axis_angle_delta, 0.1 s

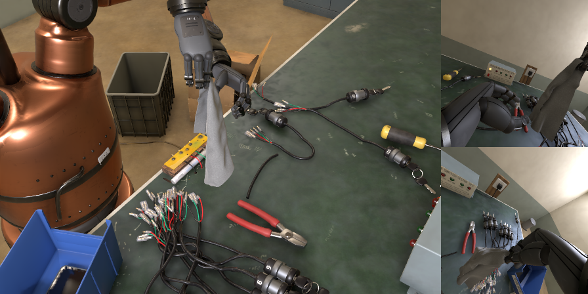R 499 109 303, -1 -1 -100, 74 -68 0, 0, tips 11 34 106, 15 44 106, 3 42 106, -11 38 102. L 475 195 177, 34 -89 -30, -94 -35 0, 28, tips 12 -19 104, 18 -59 105, 4 -60 106, -11 -60 102. Camera 933 -371 755, -47 55 -69, 79 61 -5

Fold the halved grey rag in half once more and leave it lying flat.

right position: 0.3 -0.5 0.0; rotation: 0.00 0.01 -1.00 7.7; gripper: 0.1; thumb: 0.3 2.4 -0.9; index: 0.1 -1.4 -0.6; middle: 0.1 -0.7 -0.4; ring: 0.0 0.0 0.0
left position: 0.6 -0.1 0.2; rotation: 0.14 0.57 0.81 0.6; gripper: 2.8; thumb: 0.0 0.0 0.0; index: 0.0 0.0 0.0; middle: 0.0 0.1 0.0; ring: 0.0 0.0 0.0
